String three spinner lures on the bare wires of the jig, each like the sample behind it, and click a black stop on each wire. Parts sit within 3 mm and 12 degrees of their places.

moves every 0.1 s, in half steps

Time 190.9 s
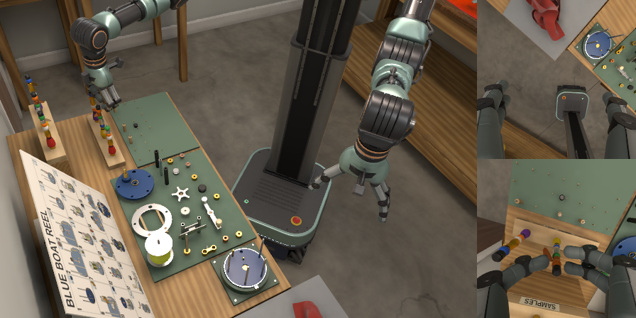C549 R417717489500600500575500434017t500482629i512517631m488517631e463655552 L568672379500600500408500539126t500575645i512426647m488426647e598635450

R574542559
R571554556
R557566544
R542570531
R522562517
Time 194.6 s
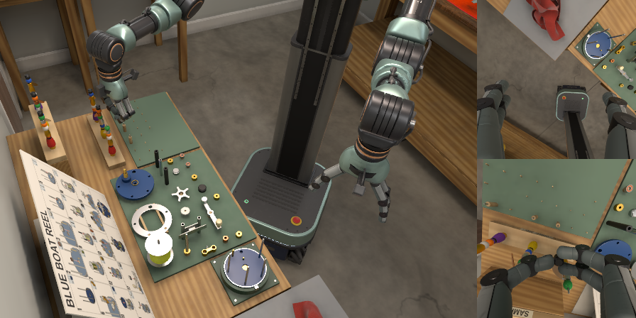C549 R426717476500600500575500434003t500489629i512509631m488509630e470659546 L568672379500600500408500539126t500575645i512426647m488426647e598635450

R473458434
R474484451
R481498470
R492502491m500498500
Ri500497499
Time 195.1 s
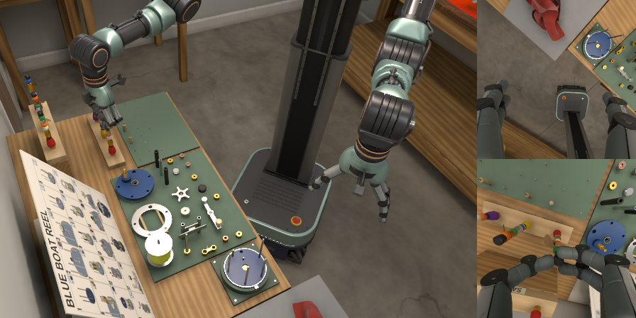C549 R421714467500600500575500434003t500489629i512509631m488509631e469653531 L568672379500600500408500539126t500575645i512426647m488426647e598635450

Rt500503499i500497498m500497499
hold
R502498501
hold
hold
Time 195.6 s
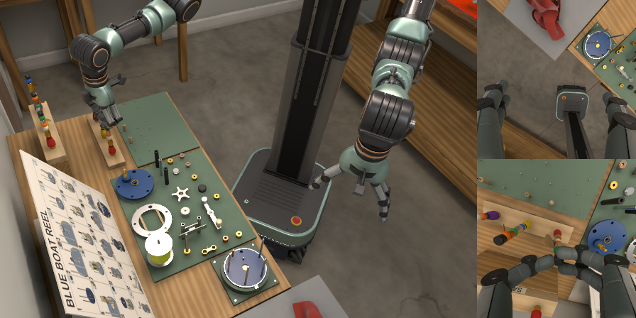C549 R421714467500600500575500434002t500489629i512508630m488509631e469653531 L568672379500600500408500539126t500575645i512426647m488426647e598635450

R502500501
R502504501
R503504500
R504504501
R503506503
